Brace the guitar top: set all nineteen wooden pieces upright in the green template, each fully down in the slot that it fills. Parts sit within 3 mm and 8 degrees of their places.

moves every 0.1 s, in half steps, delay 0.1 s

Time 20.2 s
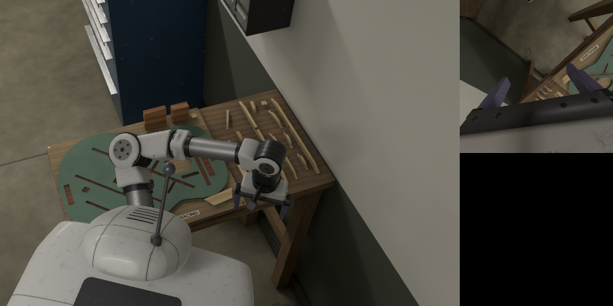C552 R539801442500600500402500522110e456769462

hold
B501499501
B502496505
B504491509
B506486514
B508481519
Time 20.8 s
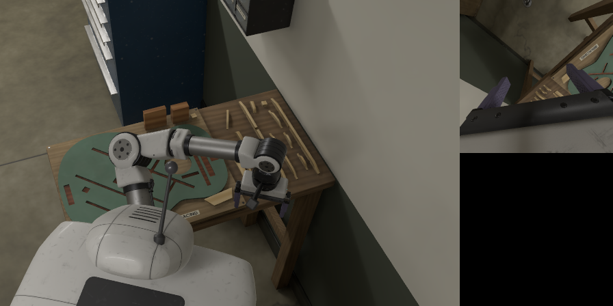C552 R540801444500600500402500519110e456769462

B509477523
B511474527
B513470530
B515467534
B516464537
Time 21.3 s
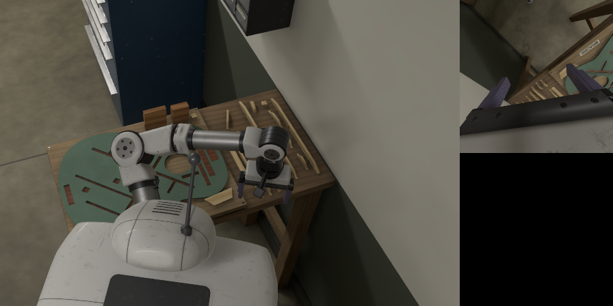C552 R543801456500600500400500508110e457769464

B517462539
B518460541
B519459543
B519458544
B519457544
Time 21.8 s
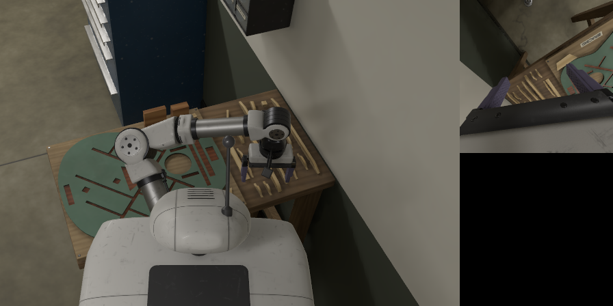C552 R544801471500600500400500493110e458769467

B520457544
B520458544
B519459543
B518460542
B517461540
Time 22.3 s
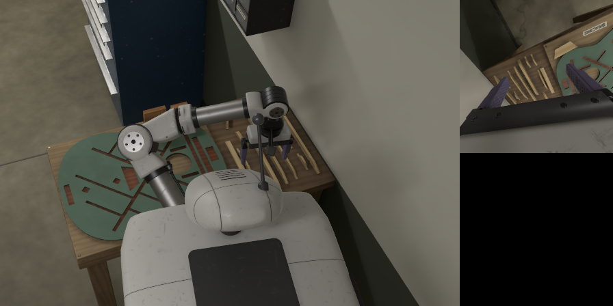C552 R543801490500600500403500476110e459769470

B516463537
B515467534
B514470531
B512473528
B510477524
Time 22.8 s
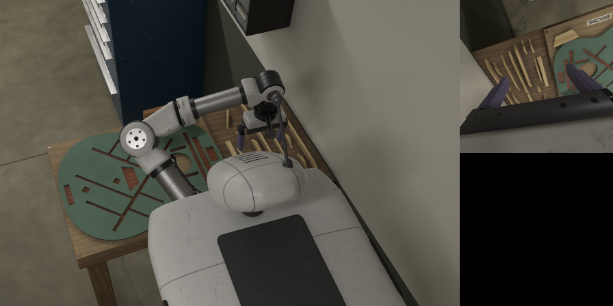C552 R541801501500600500406500465110e460769473

B508481520
B506485515
B504490510
B502495506
hold
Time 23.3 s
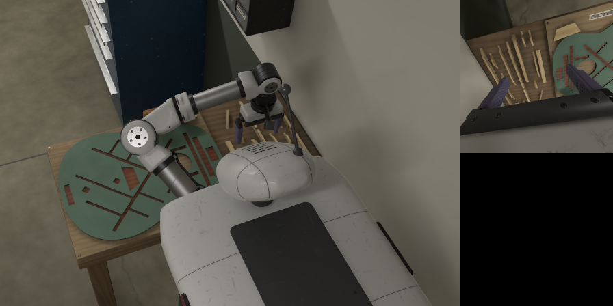C552 R539801506500600500408500460110e460769474

hold
hold
hold
hold
R490500498
R480498497498500500500
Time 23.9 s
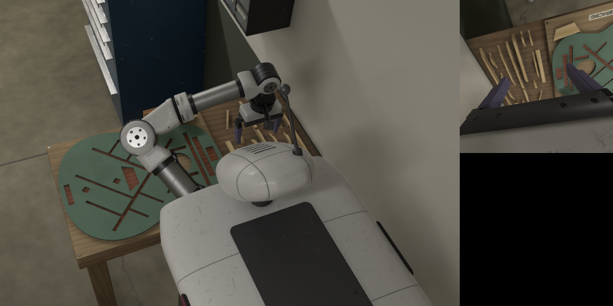C552 R538801506500600500408500460110e459769473

R466498495496500498500
R452498492496500498500
R436496489494500498500e462516452
R422496487494500498500e459500430
R415494484492500498500e459500424
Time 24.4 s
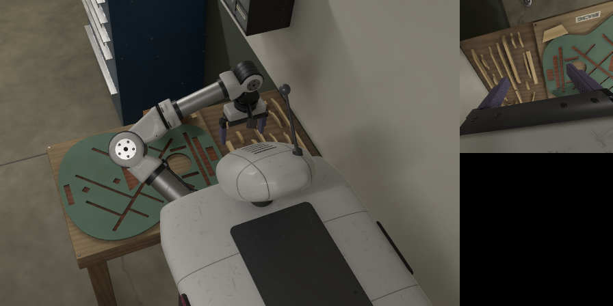C552 R521800503503600495408500460110e450773463

R411494484492500498500e465494418
R409494486492500498500e471498421
R409494484492498498500e479490419
R409494484492498498500e483494425
R409494484492500498500e489486427
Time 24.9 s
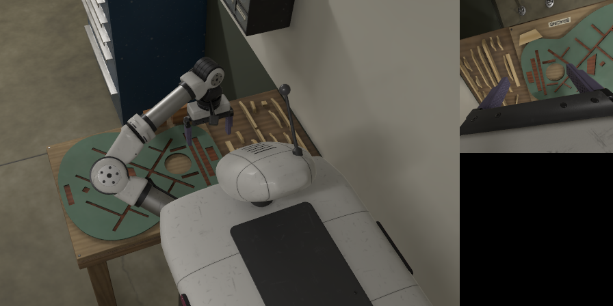C552 R497798499506599488408500460110e443772441

R409494484492500498500e493490436
R407494484492500498500e501484438
R407496484492500498500e500492450
R411494484492500498500e498498462
R417494486492500498500e503488466
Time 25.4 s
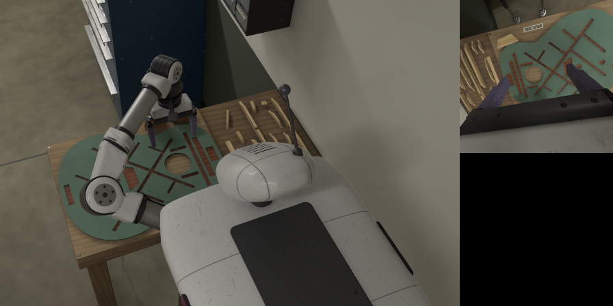C552 R474797496509598481408500460110e442770427

R422496489494500498500e511474468
R436496489494500500500e513472475
R450496492496500500500e513478483
R466498495498500500500e508484490
R480500497e506490494
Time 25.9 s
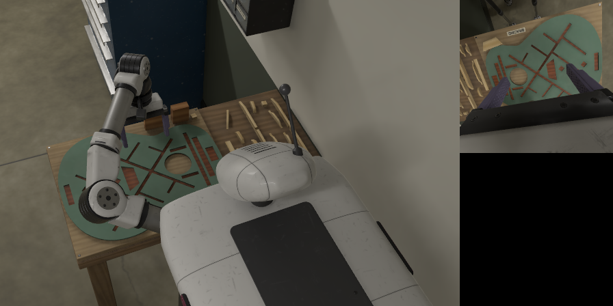C552 R459796493511597477408500460110e444764421

R490500498
hold
hold
hold
R504500504500496500500
R506502508500492500500
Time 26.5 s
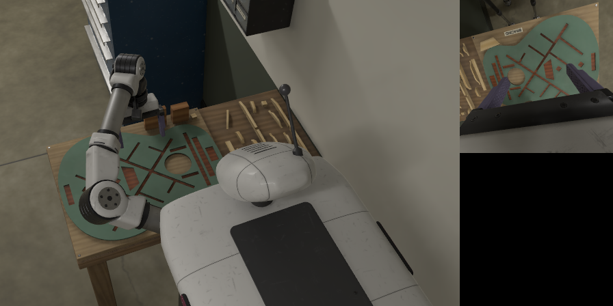C552 R458796493511597477409500459110e445764420

R507504512500488500500
R509506516502482502500
R513506521504476502500
R515508525504472502500
R517508527504470502500e498502510
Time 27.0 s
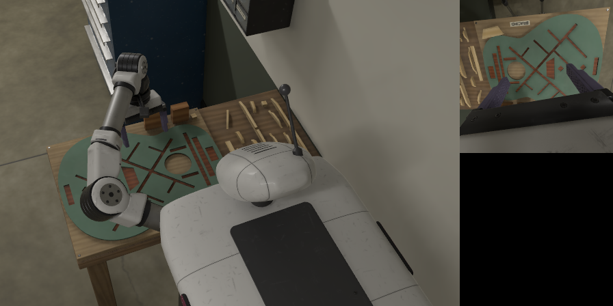C552 R461798499513597481420500440110e445762422

R517508529504468504500e493512514
R517510529506466504500e495508512
R517510529506466504500
R515508529504468504500e499502512
R515508529504468502500e493514518
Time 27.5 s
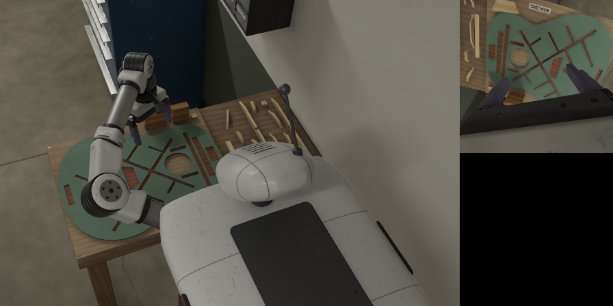C552 R465800506514598489439500421110e445763426

R515510531504466502500e495510516
R517510529502466504500e495508518
R519508527502468506500e495512520
R517510529502468506500e497506518
R515510529502466504500e499506520
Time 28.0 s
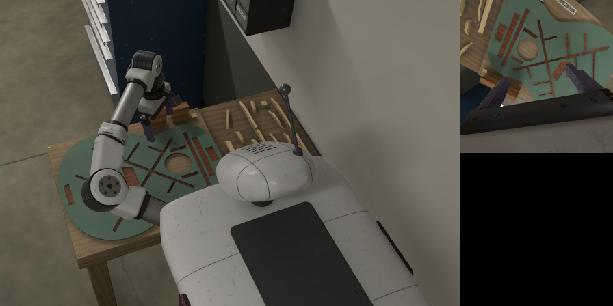C552 R470803514512599496470500405110e444766431

R515508529502466504500e497510522
R515508527502468506500e499508522
R515508527502468506500e501506524
R515510527502466506500e499510526
R515510529502466504500e503502526
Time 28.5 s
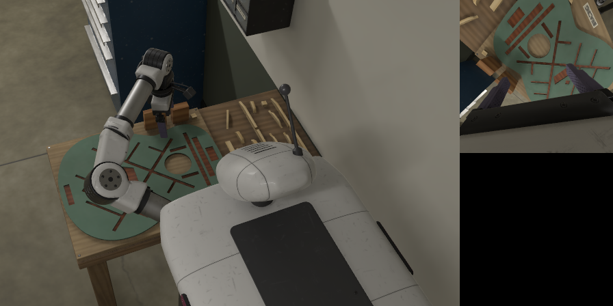C552 R475805521508600500501500400110e444768437

R515508529500468504500e509490524
R515508527500468506500e509498528
R517508527500468506500e505508532
R515508527500468504500e507504530
R513508525498468504500e509494526
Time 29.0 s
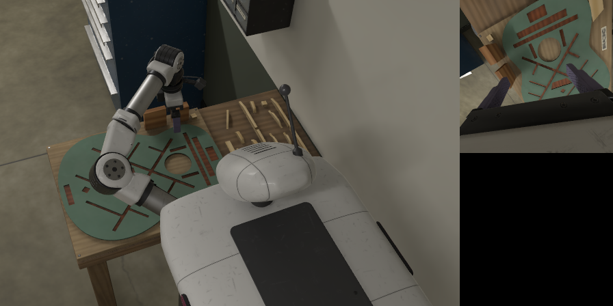C552 R479807528504600501528500404110e446768445

R513508521498472504500e507500528
R511506518500478504500e503510526
R509506514500482504500e501512522
R506502510500488502500
R504500506500494500500
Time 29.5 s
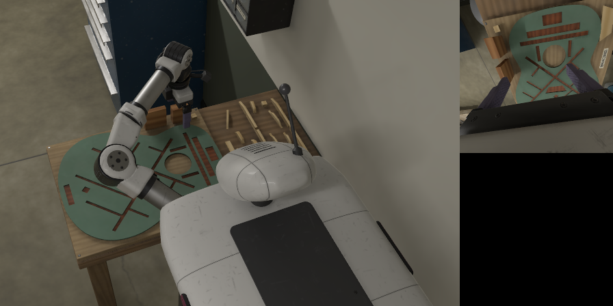C552 R481809532500600500547500412110e447769451

R500502502500496500500
hold
R500500500
hold
R500500500500500500460
R504500502500498500460
R510502504500492500460
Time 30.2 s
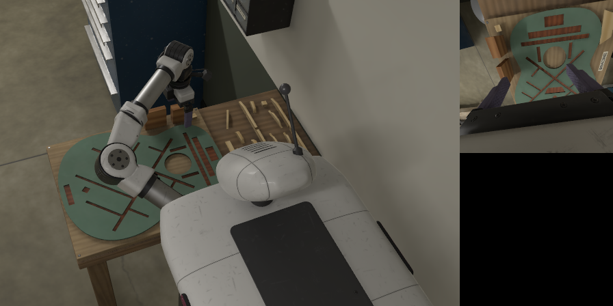C552 R482809533500600500549500413110e447769452

R516504507500486500500
R522506511500482500460
R529508513500476500460
R535508516500470500460e509506526
R537508518500468500460e507518534
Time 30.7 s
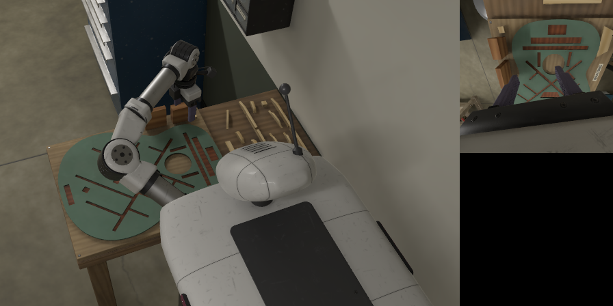C552 R489811536500600500565500424059e450768456

R539510520500466500465e511510534
R541510520500466500500
R541510520500466500500
R541512520500464500500e517506531
R541510522502464500500e512518537
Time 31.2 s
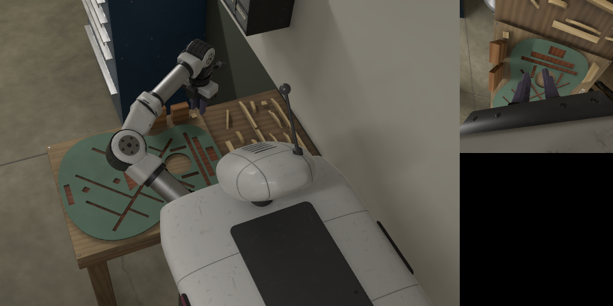C552 R499813540500600500584500446024e454769465

R541510522502466500500e515512535
R541510520500466500500
R539512518500464500500
R539510520500464500500e519506531
R541510520500466500500e518520537
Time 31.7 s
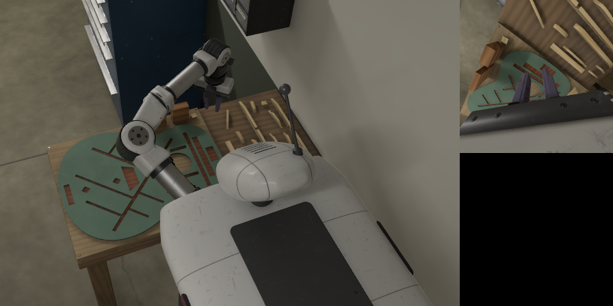C552 R510816546499600500597501477024e459770474

R541510522500466500500e521516535
R541510522500466500500
R541510520502464500500
R541510520502464500500
R539510520500466500500
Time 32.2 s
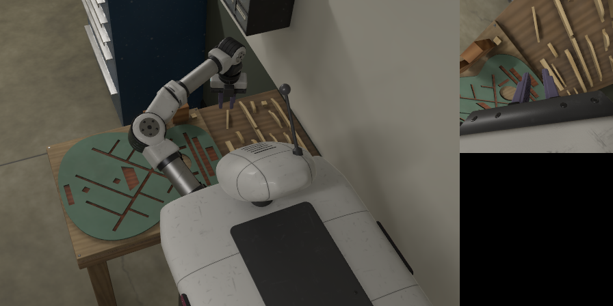C552 R522819552499600500599501513024e466771482

R537510518500468500500e523512527
R535510516500470498500e517524529
R527508513500476498500e515518523
R522506511502482500500e515506515
R516504507502488500500e512500511
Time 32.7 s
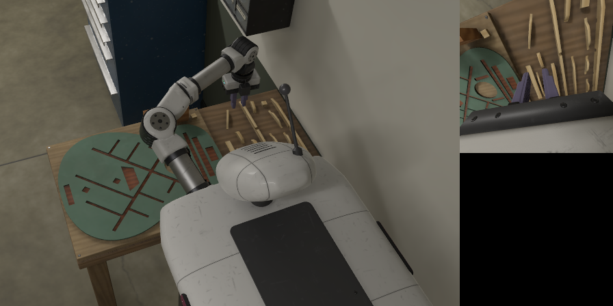C552 R530821556500600500593500536024e471774488

R508500504500492500500
R504500502
hold
hold
hold
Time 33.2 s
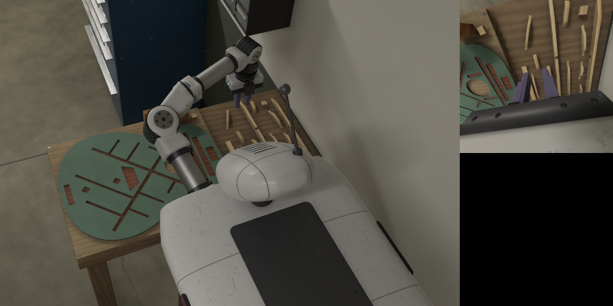C552 R532822557500600500592500540024e472774489

R500508498
R502516494
R503528488500498500500
R503538486
R505554482500498500500
R505564482500498500500
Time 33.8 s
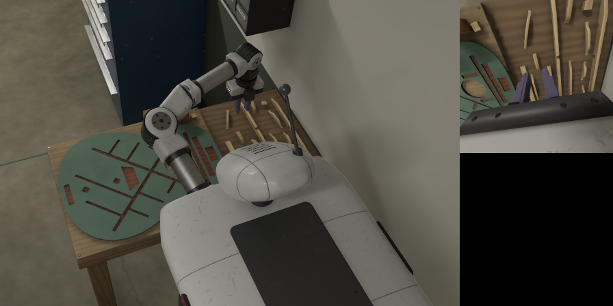C552 R532829554500600500591500541024e470777488

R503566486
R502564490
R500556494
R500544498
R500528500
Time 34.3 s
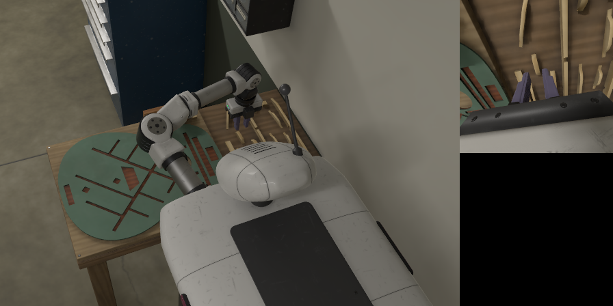C552 R533846551500600500591500542024e467783489

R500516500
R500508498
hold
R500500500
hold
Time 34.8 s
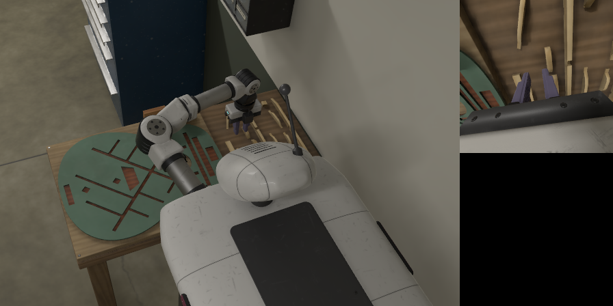C552 R533849551500600500591500542024e467784489

hold
R504502504
R508502508500502500500
R513504515500504500500
R519506521500506500500
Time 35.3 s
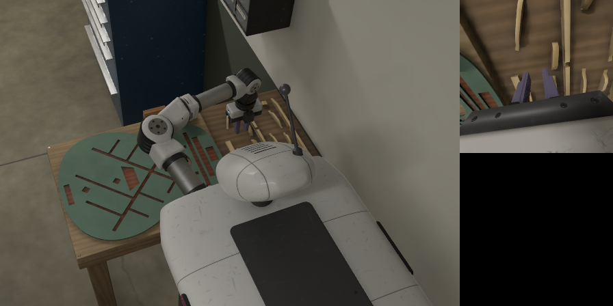C552 R535849553500600500592500540024e469785491

R523514525500508500500
R523520525500508500500
R513522517500506500500
R506524508
R500520502
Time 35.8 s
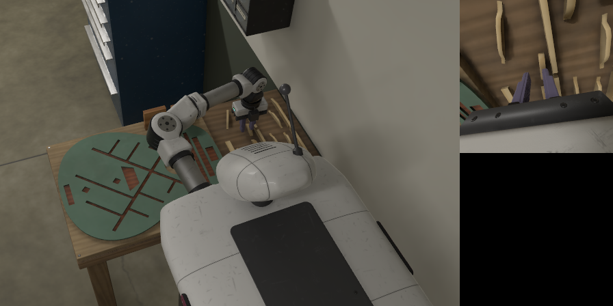C552 R539853557500600500593500536023e473788495

R500518502
hold
R500518500500500500477
hold
hold
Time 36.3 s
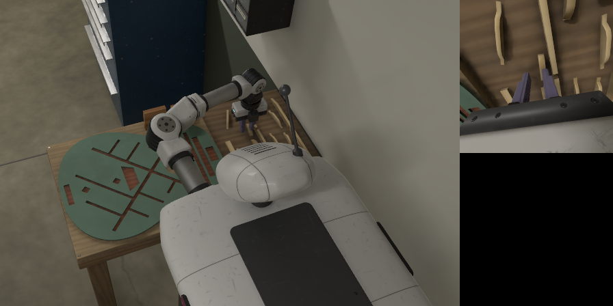C552 R540854558501600501594498535015e473789495

hold
hold
hold
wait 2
R494514498
R494506498
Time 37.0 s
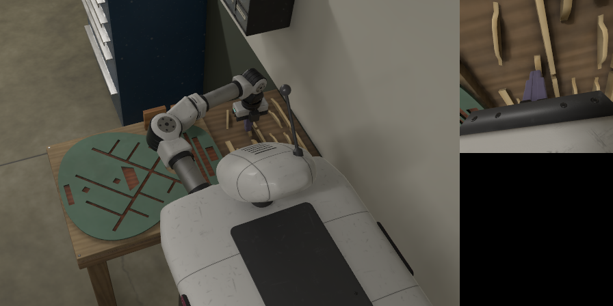C552 R540853558501600501594498535000e473789495

R494496498
R496486500498502502500
R502482504500508502500
R506488506500512502500
R506494506500512500500
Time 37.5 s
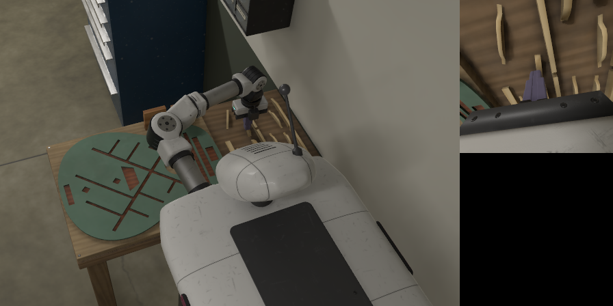C552 R540851558500600500595500532000e474787496

R504498506500510500518
R502500504500508500500
R502500502
hold
hold
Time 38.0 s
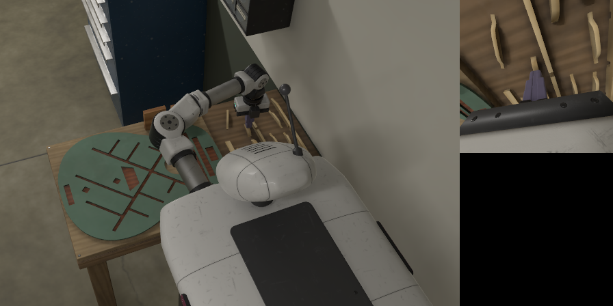C552 R541850559500600500597500525005e475787496

hold
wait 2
R500502500
R498504500
R498508502500502500500
R498510502
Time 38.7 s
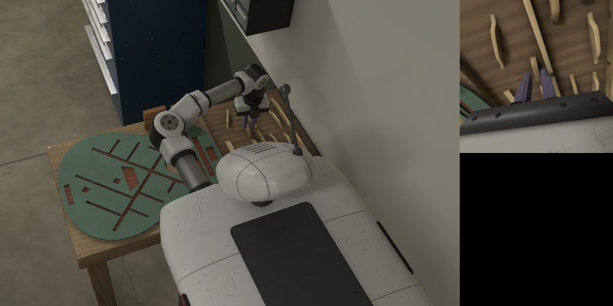C552 R540851559500600500597500525018e475788496

R500512500
R500512500
R500512500
R500512500
R500510500
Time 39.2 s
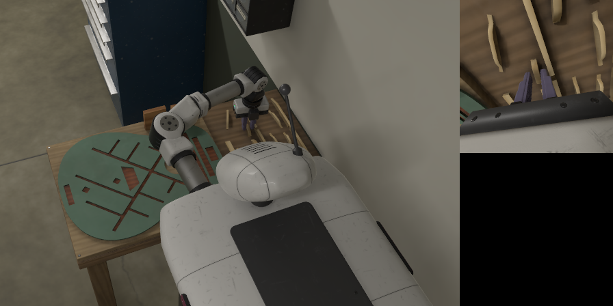C552 R540854559500600500597500524018e475789497

R500508500
hold
R500502500
R500500500500500500482
hold
R500500500
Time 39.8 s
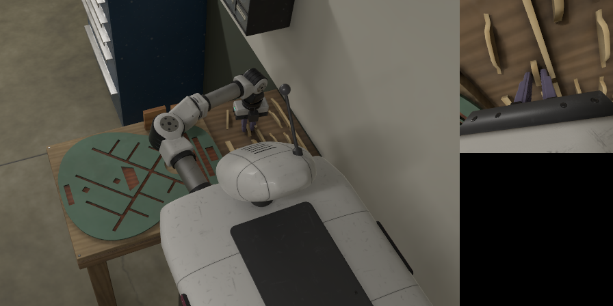C552 R540856559500600500597500524017e475790497

hold
hold
hold
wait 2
R500490500
R500478500
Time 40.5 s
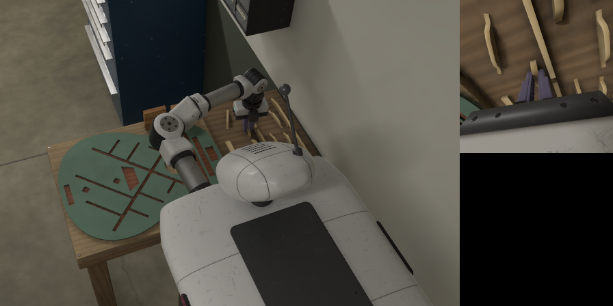C552 R540855559500600500597500524010e475789497

R500462500
R498450498
R486442493500508500500
R475442487500518500500
R463462480500526500500
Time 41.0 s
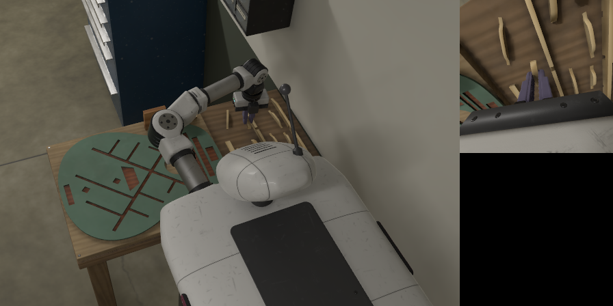C552 R537842558500600501598500518010e473783494

R453484476498532500500
R449498474498536500500
R449502474500536500500
R449500474500536500500e459514466
R449500474500536502500
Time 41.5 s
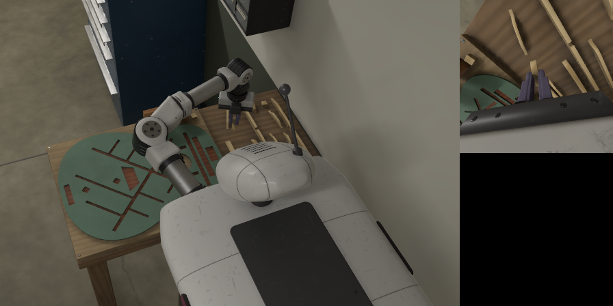C552 R524840551500600500599500486010e462784485

R447502474500536502500
R447500474498536500500
R449500476498534500500
R449500476500534500500
R449500474500536500500
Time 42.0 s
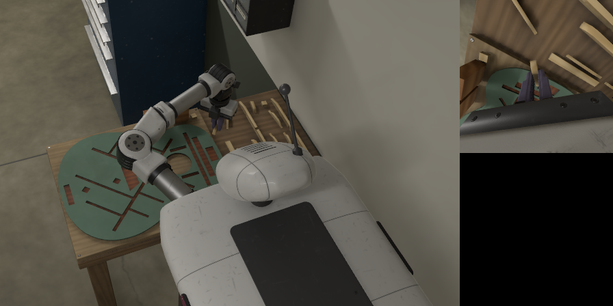C552 R508840544500600501587500451010e453786474

R449500474500536500500
R449500474500536500500
R447500474498536500500
R447500474498534500500
R449500474500534500500
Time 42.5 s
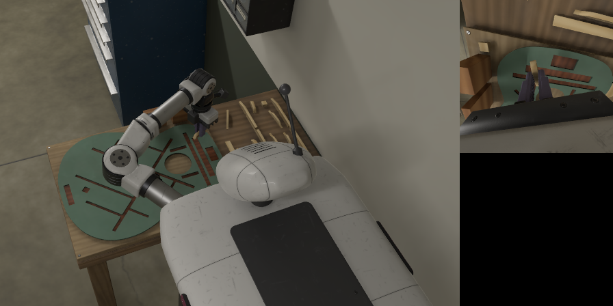C552 R496840537500600500569500427010e445789463

R449498474500536500500
R449500474500536502500
R453508476500532502500
R459516480500528500500
R473528487498520500500
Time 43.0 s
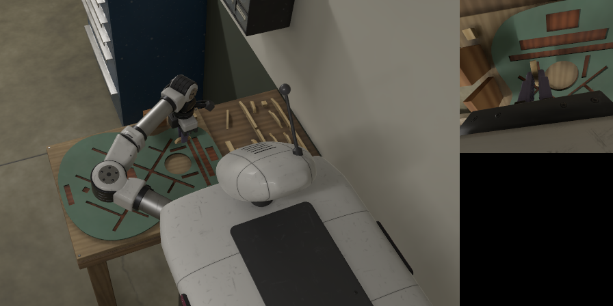C552 R482842530500600500542500409010e440792452

R486538493498510500500
R496534498
R498522500
R498510500502500500500
hold
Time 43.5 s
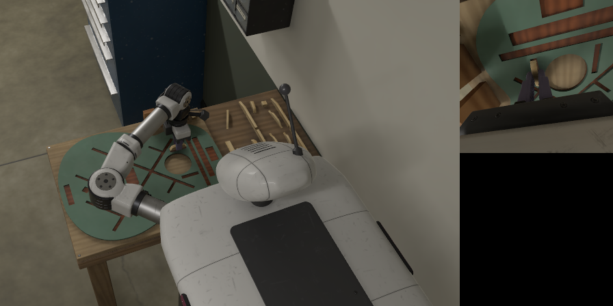C552 R480848530500600500539500408010e439796451

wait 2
R502500500
hold
R502500500
R502502500
hold
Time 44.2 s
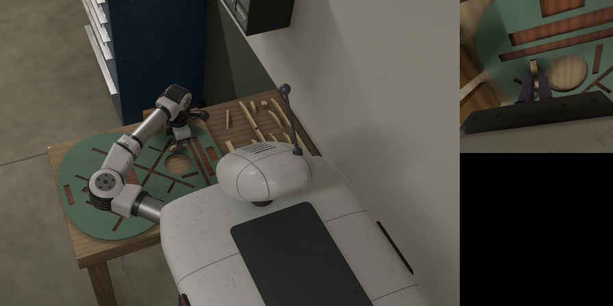C552 R481848530500600500539500408010e439796451

R500504498
R500504498
R500504500
R500504500
R500504500
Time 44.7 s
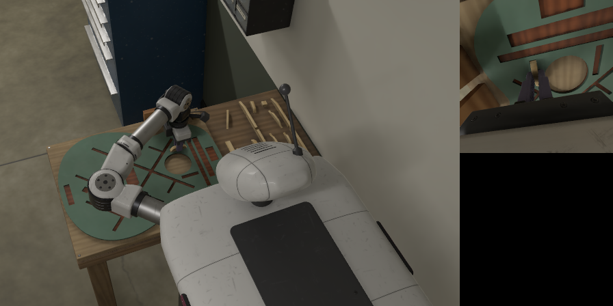C552 R481849530500600500539500408010e439797451

R500504500
hold
R500502500
R500504500
R500504500
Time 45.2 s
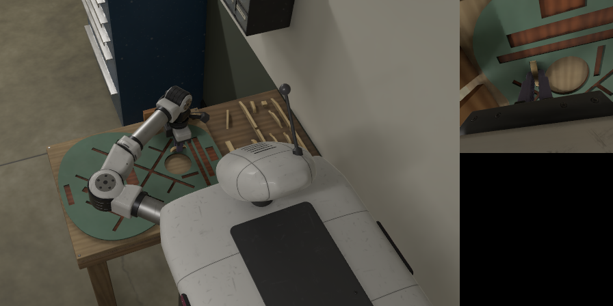C552 R481850530500600500539500408010e439797451

R500504500
hold
R502504500
hold
R500500500
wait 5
R500500500500500500514
R500500500500500500508
hold
hold
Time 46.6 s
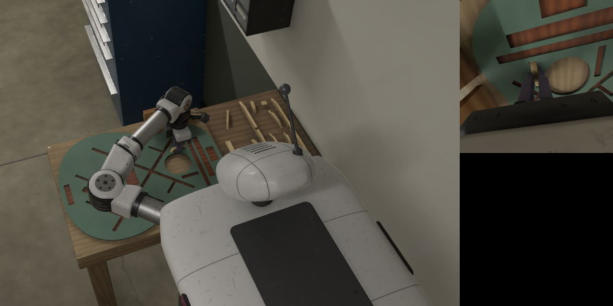C552 R481850530500600500539500408018e439797451

hold
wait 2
R500496500
R500492500
R500488500
R500484500
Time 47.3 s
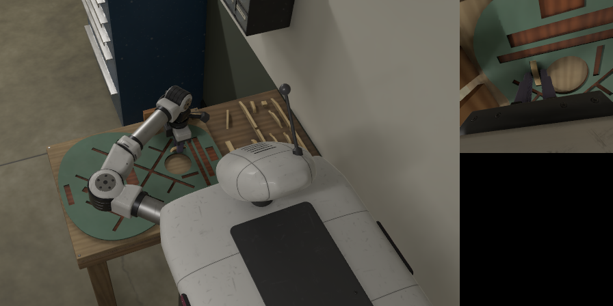C552 R481849530500600500539500408018e439796451

R500478500
R500478500
R500486500
hold
hold
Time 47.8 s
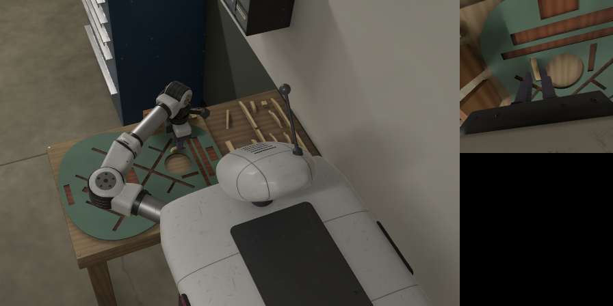C552 R481845530500600500539500408018e439794451

R500492502
R502486502500498500500
R510482508500494500500
R517482517498486500500
R525488525498480500500
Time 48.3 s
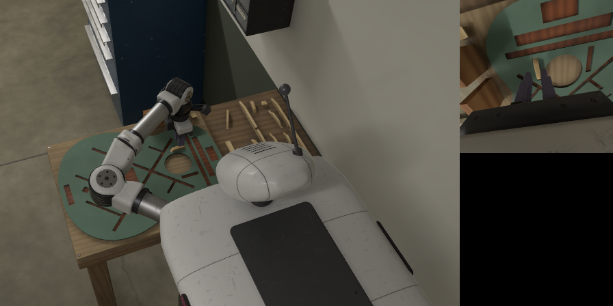C552 R483841532500600500544500410018e440792453

R531496531500476500500
R536500538500470500500
R540500542500466500500
R542500544502466500500
R542500544502466500500
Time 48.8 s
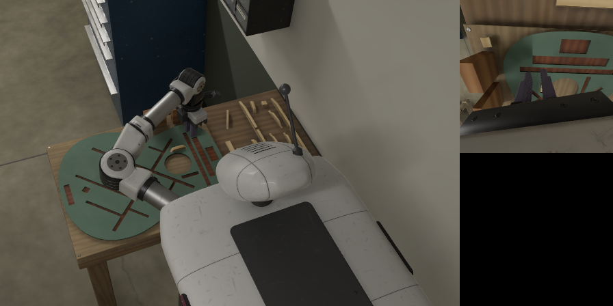C552 R493841542500600500567500426018e446789465

R544500542500466500500
R544500542500464500500
R542500542500464500500
R540500542502466500500
R542500544502466500500
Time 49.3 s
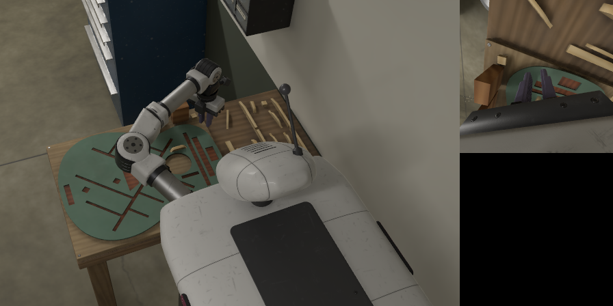C552 R505841553500600500587500451018e455788478

R542500544502466500500
R542500544500466500500
R540500544500466500500
R542498544502466500500
R540502542502466500500
